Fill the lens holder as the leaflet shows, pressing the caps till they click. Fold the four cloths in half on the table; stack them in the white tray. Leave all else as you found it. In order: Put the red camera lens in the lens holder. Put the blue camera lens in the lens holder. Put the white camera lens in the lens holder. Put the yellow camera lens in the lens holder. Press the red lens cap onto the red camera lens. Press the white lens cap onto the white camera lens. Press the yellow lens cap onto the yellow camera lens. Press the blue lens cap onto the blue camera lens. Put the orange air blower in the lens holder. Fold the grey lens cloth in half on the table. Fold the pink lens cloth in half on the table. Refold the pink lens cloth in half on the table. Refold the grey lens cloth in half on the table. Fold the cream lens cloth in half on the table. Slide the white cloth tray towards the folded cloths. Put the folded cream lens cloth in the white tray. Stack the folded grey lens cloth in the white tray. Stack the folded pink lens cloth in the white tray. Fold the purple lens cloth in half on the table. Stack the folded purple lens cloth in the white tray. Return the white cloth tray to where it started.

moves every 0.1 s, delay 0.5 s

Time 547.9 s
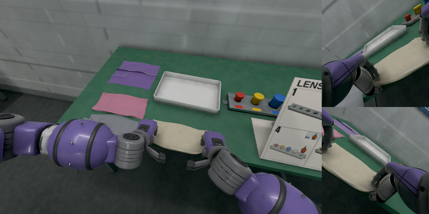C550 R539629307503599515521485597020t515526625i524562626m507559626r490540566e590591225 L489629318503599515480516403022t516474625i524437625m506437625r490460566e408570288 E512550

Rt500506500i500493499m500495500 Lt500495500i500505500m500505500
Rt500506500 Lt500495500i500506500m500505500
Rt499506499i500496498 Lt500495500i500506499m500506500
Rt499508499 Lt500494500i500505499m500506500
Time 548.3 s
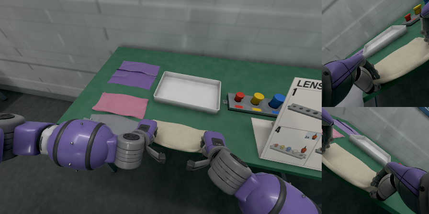C550 R539629307503599515521485597007t515532625i524555626m507552626r490540566e590591225 L489629318503599515480516403010t515468625i524443626m506443626r490460566e408570288 E512550

Rt500506499i499498499m499497498 Lt500493500m500505499
Rt501521492i496491497m498489494r500500499 Lt500493499i499501499m500503498
Rt504536481i493483492m497481488r500500497 Lt502478491i496510496m499511493r500500498
Rt506546471i491478488m496476483 Lt504461480i494517491m497519488r500500497
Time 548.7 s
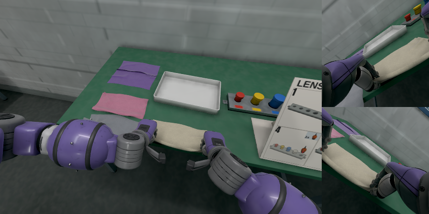C550 R539629307503599515521485597000t516536625i524549625m507549626r490540566e590591225 L489629318503599515480516403000t515463625i524449626m506448626r490460566e408570288 E512550

Ri492478488r500500497 Lt507451470i492523488m495524484
Rr500500497 Lr500500497
Ri491479488 Lr500500497
Rt506545472r500500497
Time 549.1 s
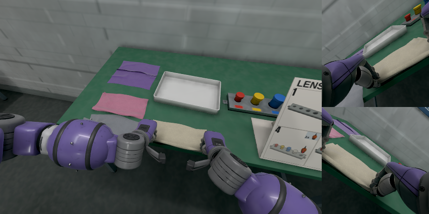C550 R539629307503599515521485597000t515538625i524548625m507549626r490540565e590591225 L489629318503599515480516403000t515463626i524451625m508450626r490460566e408570288 E512550

Rr500501497 Lr500500497
R501499500 L500499501
R501491502501500500500r500501498 L500490503501500500500r500499497
R502482505502500499500r500501498 L501481506502500500500
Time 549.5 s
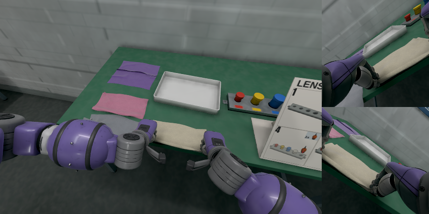C550 R539629307503599515521485597000t516539625i524547625m506548626r490540561e590591225 L489629318503599515480516403000t514461625i524453625m507452626r490460563e408570288 E512550

R502477507502500499500 L501477507502500500500r500499498e499490507
R501477508502500500500r500501499 L501477507502500500500r500499498e499489508
R501476508502500500500r500501499 L501476507502500499500e498490506
R502476509502500499500 L501476508502500499500r500499499e498490505
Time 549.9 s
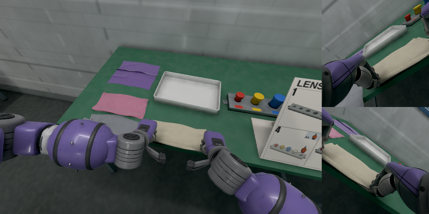C550 R540628307503599516521484597000t516539625i524547625m506548626r490541558e590591226 L489627319503599516480516403000t514461625i524453625m506452626r490460559e408569288 E512550

R504476513502500499500 L502475512502500500500r500498499e500490507
R505474517503500500500 L505473517503500500500e503489509
R506473520503500500500 L506472519r500499500e504488510
R507472520502500499500 L506472519502500500500e504487510
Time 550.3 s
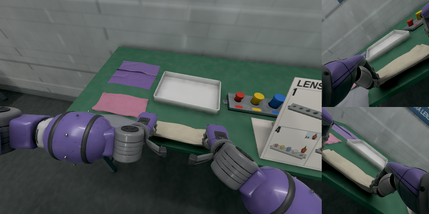C550 R540617310504598519521481596000t516539625i524547625m506548626r490542556e591590229 L490617322504598519480519404000t513461625i524454624m507452626r490458556e408565291 E512550

R506473519502500499500 L506473518503500499500e504488510
R506474518 L506474518
R508477520502500500500e502490519 L507478520502500500500
R510479524502500500500e503488518 L509481523
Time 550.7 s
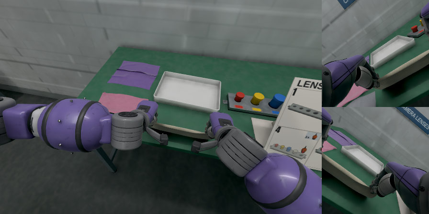C550 R542608316504597522521477595000t516539625i524547625m506548626r490543556e591588236 L492607327505597522480523405000t513461625i523454624m507451626r490456555e409560294 E512550

R510483526e501489516 L510484524501500500500
R509484525501500499500e499490515 L509484524
R506491515e500495509 L505490515501500499500
R502497505501500500500
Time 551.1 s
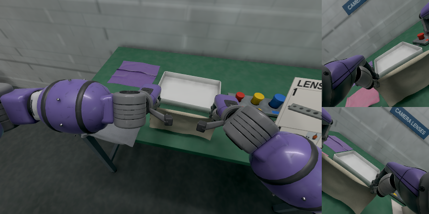C550 R545596324505597525520475595000t516539625i524547625m506548626r490543556e591584245 L494596335505597525480525405000t513461625i524454624m507452626r490456556e411555299 E512550

hold
R500499499
L500500500
B501501499
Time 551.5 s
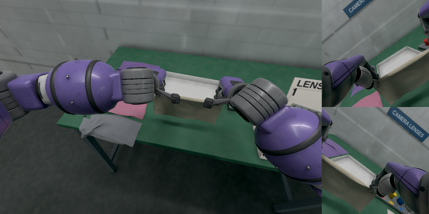C550 R549589335506596526520473594000t516539625i524547625m506548626r490543556e591580251 L498589345505596526481526406000t513461625i523454624m507451626r490456556e415552302 E512550

B506505497
B513512492
B521519488
B528526484
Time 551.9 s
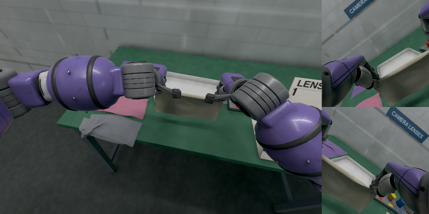C550 R549589335506596527520473594000t516539625i524547625m506548626r490543556e591580251 L498589346506596527481527406000t513461625i523454624m507451626r490456556e415552302 E512550

B533530481
B536532479
B535532480
B533530481
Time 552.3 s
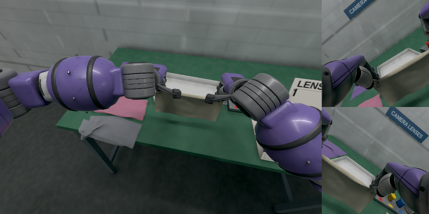C550 R549589335505596527520472594000t516539625i524547625m506548626r490543556e590580253 L498588346506596527481527406000t513461625i523454624m507451626r490456556e414552305 E512550

B530527482
B524521485
B516514490
B508507496
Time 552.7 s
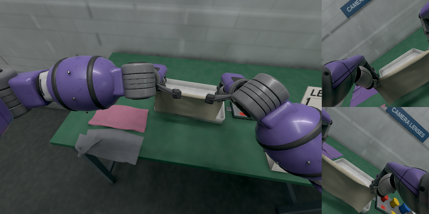C550 R549589335506596527520473594000t516539625i524547625m506548626r490543556e591580251 L498589345506596526481527406000t513461625i523454624m507451626r490456556e415552302 E512550

hold
hold
hold
hold
